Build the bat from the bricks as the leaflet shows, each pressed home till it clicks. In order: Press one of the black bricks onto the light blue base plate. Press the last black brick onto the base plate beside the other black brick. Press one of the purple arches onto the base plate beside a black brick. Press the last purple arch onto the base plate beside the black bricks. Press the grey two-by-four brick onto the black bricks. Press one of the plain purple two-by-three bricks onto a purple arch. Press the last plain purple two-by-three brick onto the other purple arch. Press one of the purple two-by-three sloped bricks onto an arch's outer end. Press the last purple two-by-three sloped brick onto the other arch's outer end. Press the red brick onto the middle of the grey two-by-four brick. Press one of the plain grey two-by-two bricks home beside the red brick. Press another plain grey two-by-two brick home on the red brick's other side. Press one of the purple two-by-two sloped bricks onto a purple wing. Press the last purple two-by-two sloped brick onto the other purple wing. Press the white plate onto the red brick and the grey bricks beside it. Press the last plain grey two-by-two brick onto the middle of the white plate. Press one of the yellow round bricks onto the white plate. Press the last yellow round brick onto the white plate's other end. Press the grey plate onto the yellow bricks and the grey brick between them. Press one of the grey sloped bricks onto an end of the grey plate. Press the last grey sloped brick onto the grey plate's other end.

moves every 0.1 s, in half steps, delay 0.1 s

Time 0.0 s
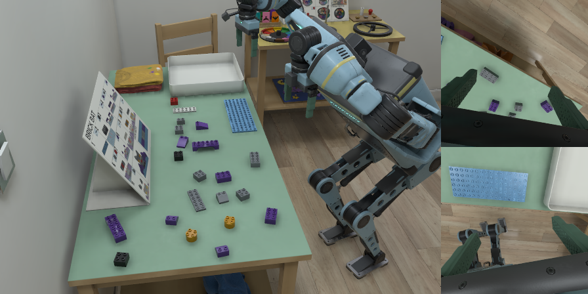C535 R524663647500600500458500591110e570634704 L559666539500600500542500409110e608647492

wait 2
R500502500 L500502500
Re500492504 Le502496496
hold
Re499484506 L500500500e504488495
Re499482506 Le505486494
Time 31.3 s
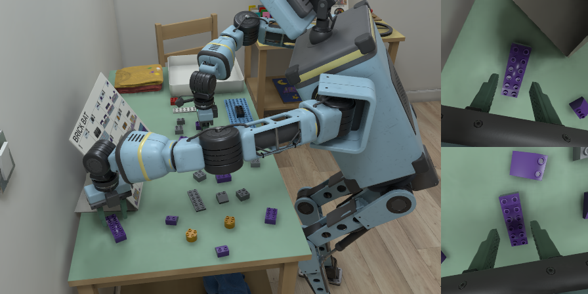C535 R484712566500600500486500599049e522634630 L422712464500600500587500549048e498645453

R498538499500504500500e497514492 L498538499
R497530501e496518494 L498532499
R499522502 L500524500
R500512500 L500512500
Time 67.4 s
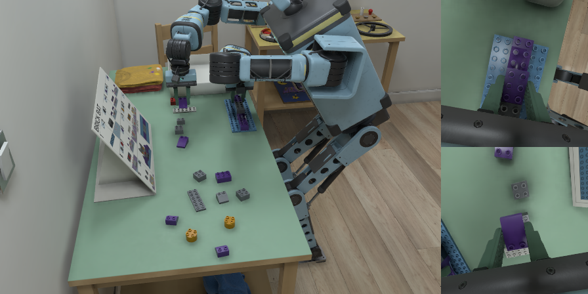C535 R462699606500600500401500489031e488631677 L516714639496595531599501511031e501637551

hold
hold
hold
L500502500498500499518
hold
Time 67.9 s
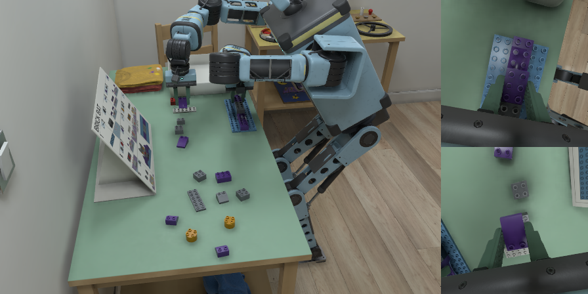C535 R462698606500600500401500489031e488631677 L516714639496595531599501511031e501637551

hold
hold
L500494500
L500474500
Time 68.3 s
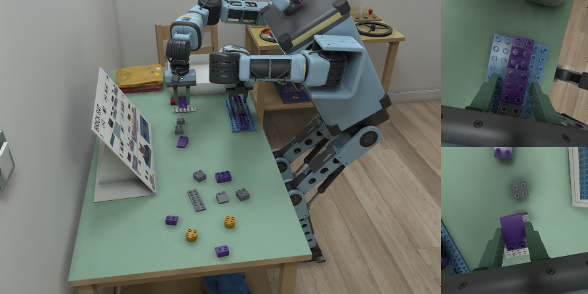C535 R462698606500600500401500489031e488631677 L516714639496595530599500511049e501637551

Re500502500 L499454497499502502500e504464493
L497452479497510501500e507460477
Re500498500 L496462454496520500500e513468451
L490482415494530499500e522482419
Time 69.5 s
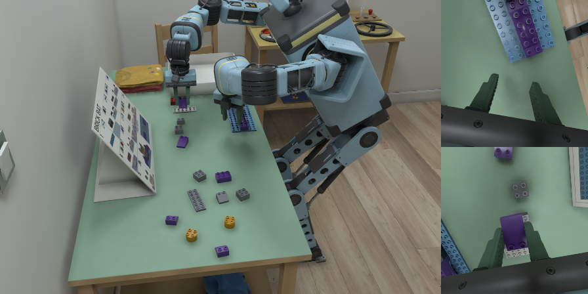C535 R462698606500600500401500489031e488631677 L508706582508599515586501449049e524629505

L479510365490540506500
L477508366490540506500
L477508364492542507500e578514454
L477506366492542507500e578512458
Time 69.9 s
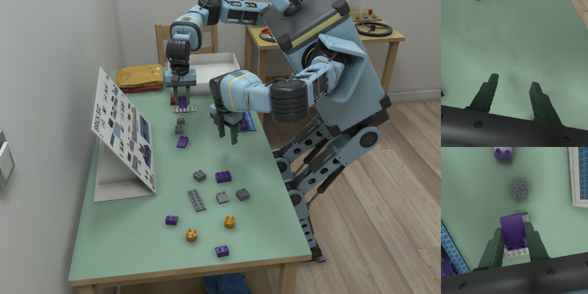C535 R462698606500600500401500489031e488631677 L504707553507599508566501425049e542633490

L477506369492542507500e572516466
L480508386494540508500e561514476
L484512405494540508500
L489518441495532506500
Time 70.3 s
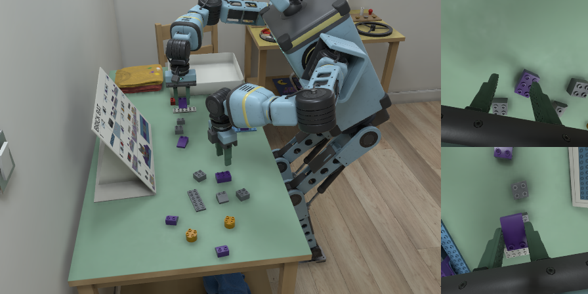C535 R462699606500600500401500489031e488631677 L500709527503600503540502408049e558636482

L495520473496520505500
L497514492498510504500
hold
hold
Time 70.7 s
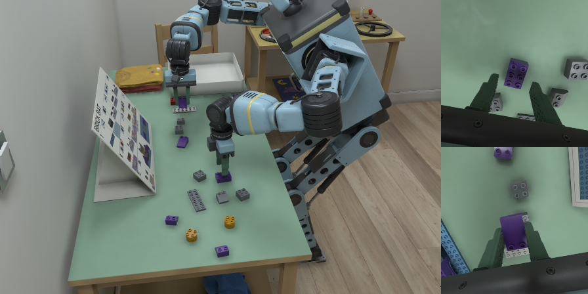C535 R462698606500600500401500489031e488631677 L499712521500600501527501404049e562638481

hold
L502518501500502500500
L504536500500506500500
L503540499
L500532500500504500500
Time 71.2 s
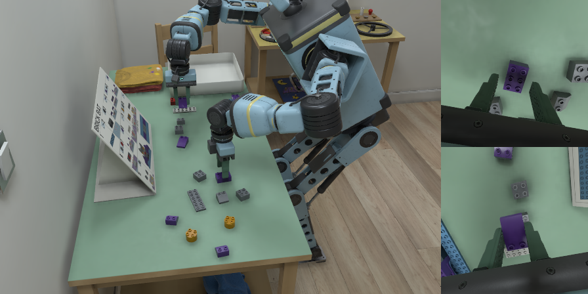C535 R462698606500600500401500489031e488631677 L499716521500600501525501403049e561639481

L502522501
L502514501
hold
hold
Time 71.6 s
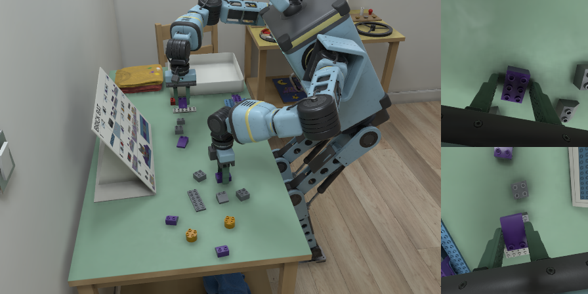C535 R462698606500600500401500489031e488631677 L500721521500600501524501403049e560640481

hold
L500500500500500500460
L500500500500500500460
L500500500500500500460
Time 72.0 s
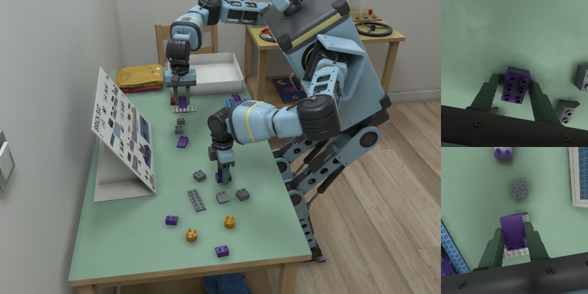C535 R462698606500600500401500489031e488631677 L499721521500600501524501403040e560640481

hold
L500490500500498500500
L500470500500496500500
L504448515500484500500
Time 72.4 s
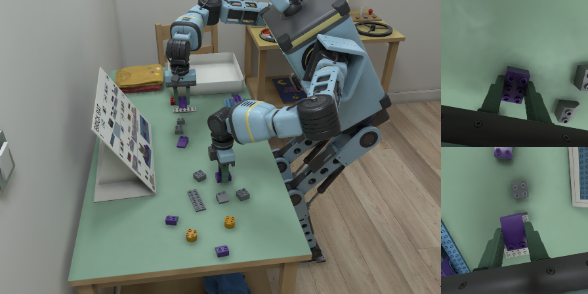C535 R462699606500600500401500489031e488631677 L500721521500600501524501403031e560640481

L510432543500466500500e496476505
L516438577500454500500e475472510
L523464607500450500500e451472518
L529486623501448498500e427476531
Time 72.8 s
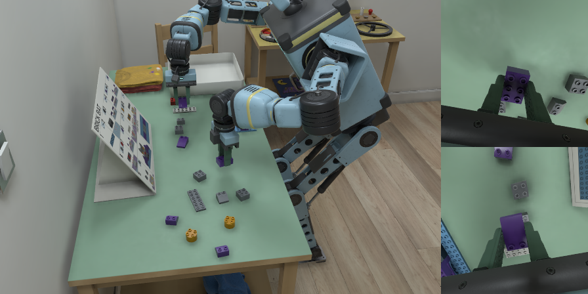C535 R462698606500600500401500489031e488631677 L501708530499600501545501411031e559636482

L528490629501448498500e413472542
L527490631503448499500
L527488631502448501500
L528490629502448501500
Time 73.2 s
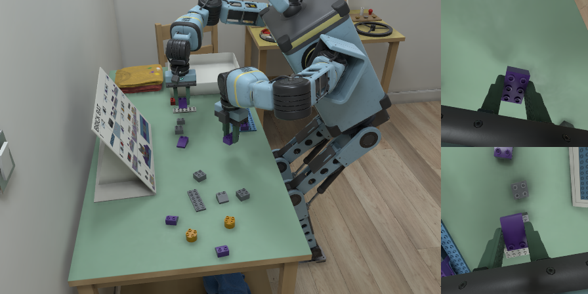C535 R462699606500600500401500489031e488632677 L507705558499600500575501434030e541630491

L530492630502448501500e398476599
L529490628502448501500e406478610
L529490628503448499500e417482620
L526498620503448499500
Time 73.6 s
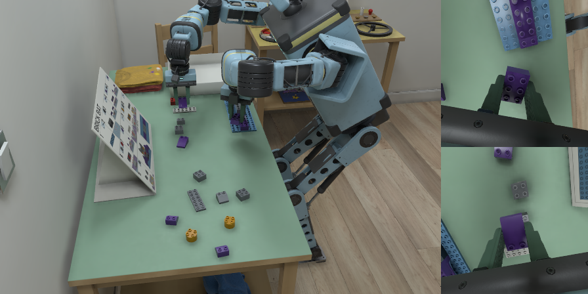C535 R462698606500600500401500489031e488631677 L513703586498600500594502467030e519625512

L522508604502448501500
L517524575502456501500
L507542539502470501500
L503546512500482500500
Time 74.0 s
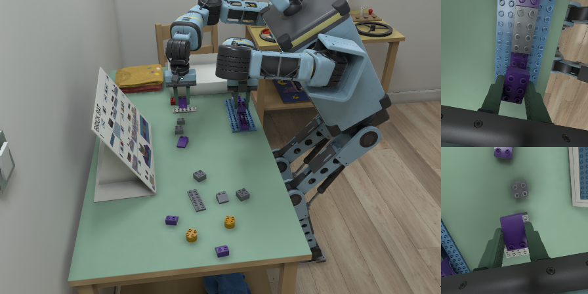C535 R462698606500600500401500489031e488631677 L518705608498600500600502503030e507626535

L501534503e493514510
L500518500
hold
hold
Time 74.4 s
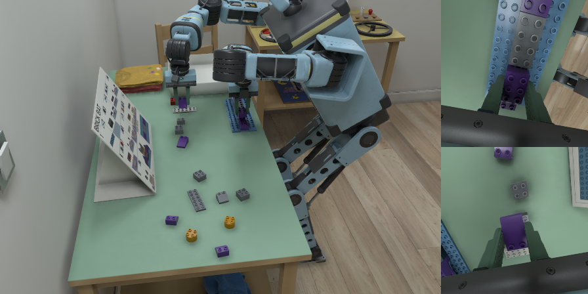C535 R462699606500600500401500489031e488631677 L519712610498600500599502511030e505630539

hold
hold
L500502504
L499506506501500498500
L499508506
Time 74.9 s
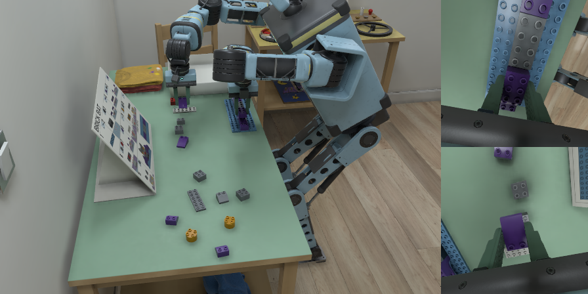C535 R462698606500600500401500489031e488631677 L519712610498600500599502511030e505630539

L498508504
hold
L502504501
hold
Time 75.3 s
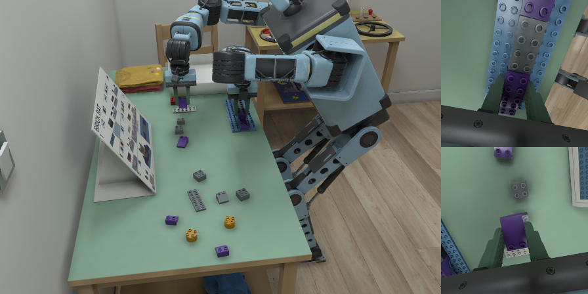C535 R462698606500600500401500489031e488631677 L518714611499600500599501511030e504631540

L500502500
L500502500
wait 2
L500508500
L500514500
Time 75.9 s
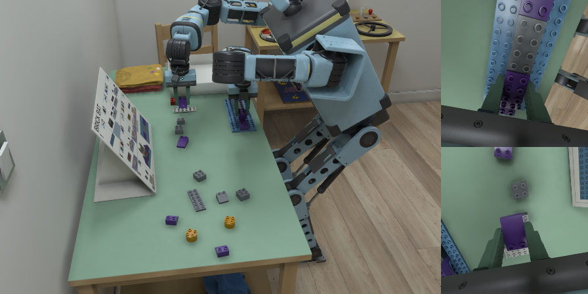C535 R462698606500600500401500489031e488631677 L519714611499600500599501511030e504632540

L500518500
L500524500
L500522500
hold
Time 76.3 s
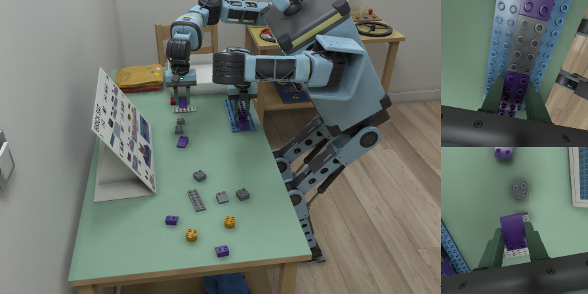C535 R462698606500600500401500489031e488631677 L519715611499600500599501511030e504632540

L500514500
L500504500
L500502500
hold
hold
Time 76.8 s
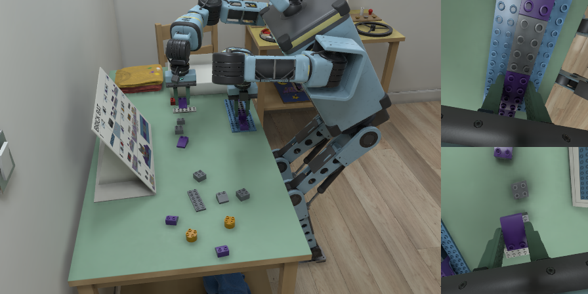C535 R462699606500600500401500489031e488631677 L519715611499600500599501511030e504632540

hold
L500502500502500501518
hold
hold
hold
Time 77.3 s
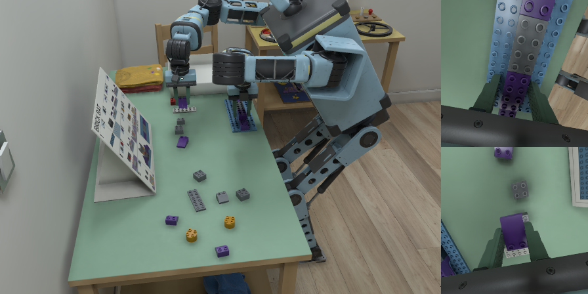C535 R462698606500600500401500489031e488631677 L519715611499600501599501511048e504633540

L500494500
L500474500
L497454496
L491456482
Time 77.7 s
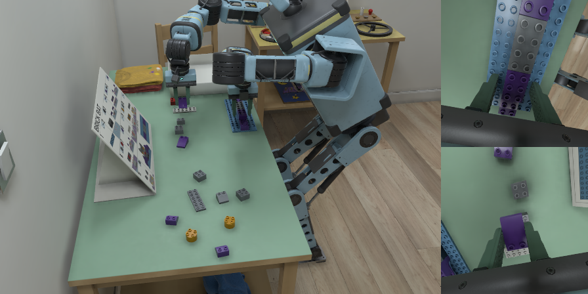C535 R462698606500600500401500489031e488631677 L519713611499600501599501511048e504631539

L481472462e520474459
L467486430498500499500
L455492406
L449494395
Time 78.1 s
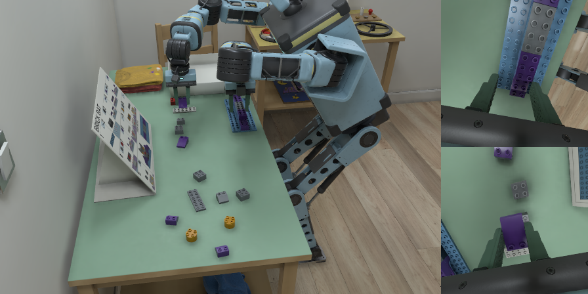C535 R462698606500600500401500489031e488631677 L514706602499600500599501511048e509626529

R503500499 L448496392
R519502498 L445496393e565502412
R541502493 L446494396e563504426
R576506486 L446494396e563504435
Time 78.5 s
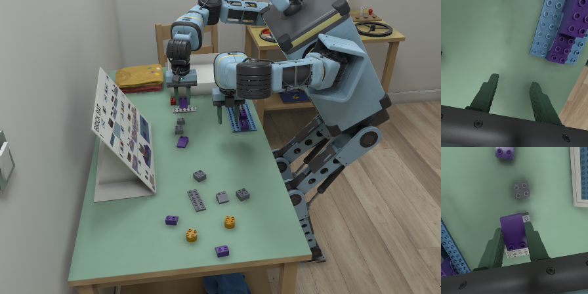C535 R464699606500600500401500489031e488631678 L503705579499600501599501511048e522627507

R606510483 L448496397e557506448
R627514482 L454496404
R630506481 L459494420
R630512484499500497500e505494471 L472500444
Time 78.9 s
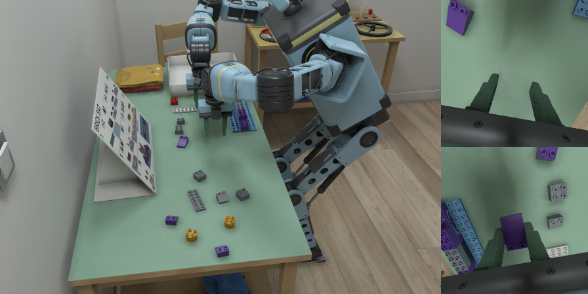C535 R484700602500600500401499489031e488628677 L492703557499600501599501511048e535629495

R624512483e508488466 L482500464
R612514486 L493500483
R596518487
R563530491
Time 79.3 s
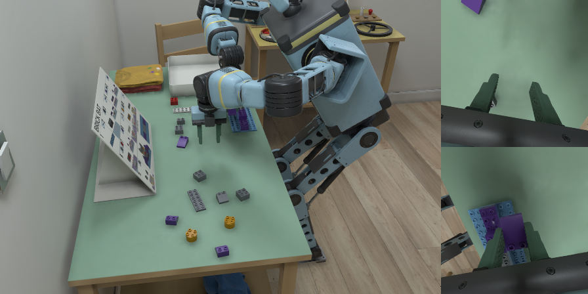C535 R514704599500600499401500489031e490627668 L488703548499600500599501511048e539631492

R531544495 L499500502
R512538499
R504524500
R500512500
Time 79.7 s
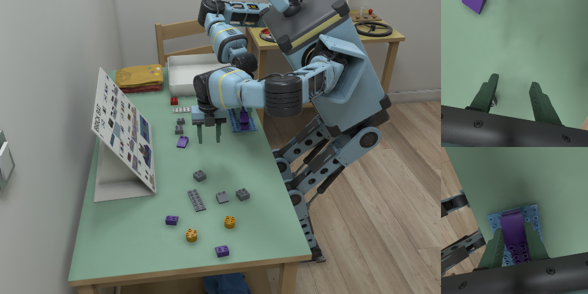C535 R520711598501600499401501489031e490631664 L488703548499600500599501511048e539631493

hold
hold
hold
R501502503500498500500
R501506507
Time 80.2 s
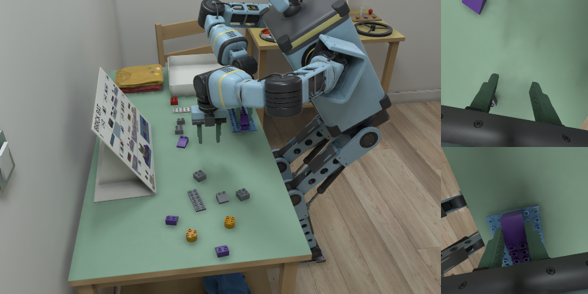C535 R520712598501600499401501489031e490632664 L488703548499600500599501511048e539631493

R499508506
R498508504
R499506502
R500504500
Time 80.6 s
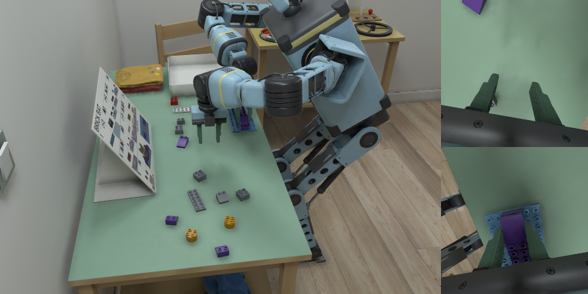C535 R520714599501600499401501489031e490633665 L488703549499600500599501511048e539631493

R500504500
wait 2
R502502501
R502500501
R502500501
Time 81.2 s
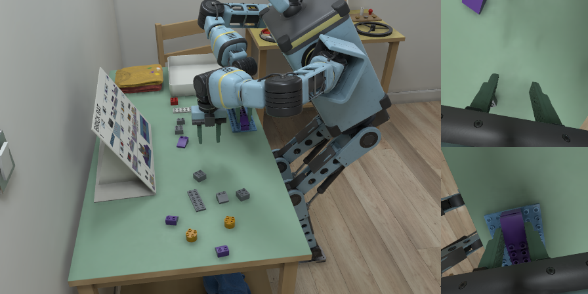C535 R520714599501600499401501489031e490633665 L488703548499600500599501511048e539631493

Re503490495
R500502500
hold
hold
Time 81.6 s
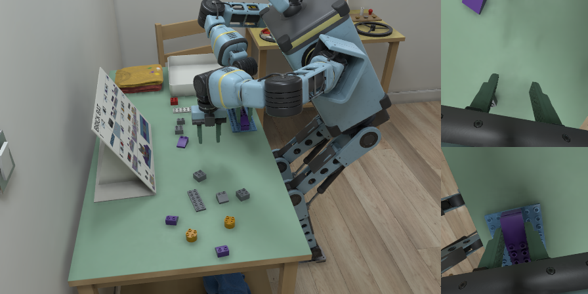C535 R520714599501600499401501488031e490632665 L488703548499600500599501511048e539631493

R500508500
R500514500
R500520500
R500524500
R502522501
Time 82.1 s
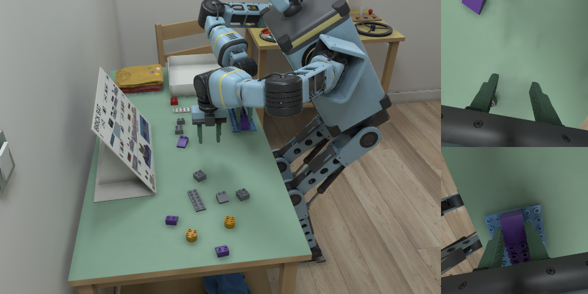C535 R520715599500600499401500488031e490632664 L488703549499600500599501511048e539631493

hold
R502514501
R502504501
R502502501
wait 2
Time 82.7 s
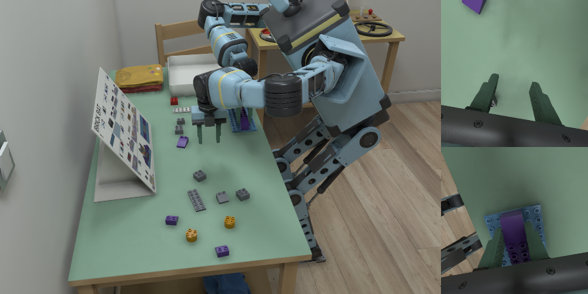C535 R520715599500600499401500488031e490633665 L488703548499600500599501511048e539631493

hold
R502502501500500500518
hold
R500502500
hold
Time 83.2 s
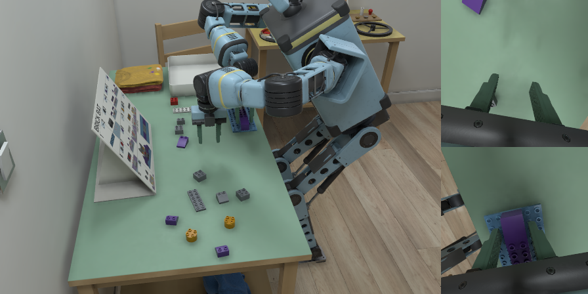C535 R521715599500600499401500488049e490633665 L488703548499600500599501511048e539631493

R500496500 L500500500500496500500
R499474502 L498500504503476499500e500494500
R496454503 L494502508506454501500
R480452513 L486504515507432504500
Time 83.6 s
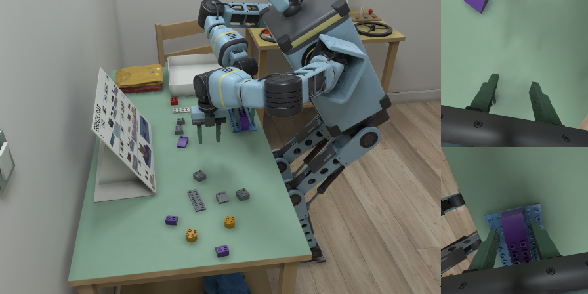C535 R520712599500600499401500488049e490629666 L487703549499600501597501523048e538630493

R459464529500498500500 L481506520509416504500e489500508
R428480552500496500500 L473506527508410506500
R404496569501494498500 L466506532507408508500
R393506577501494498500 L463508540507408508500
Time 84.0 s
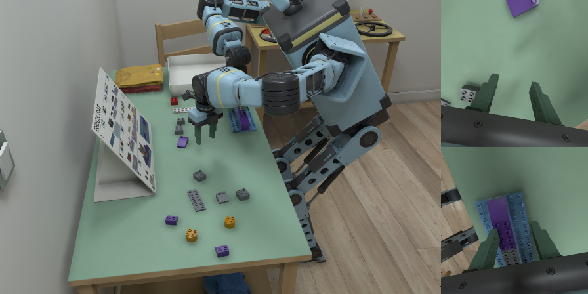C535 R512705605500600499401500487049e489627676 L483704553494600505572501569048e536630494

R392508579502494501500e500506591 L458510540505408509500e458492535
R392508579501494503500e505502585 L456510539502408510500
R392506579499494502500e508508575 L456508539501408512500
R392508579500496500500e509514569 L460508536499408511500
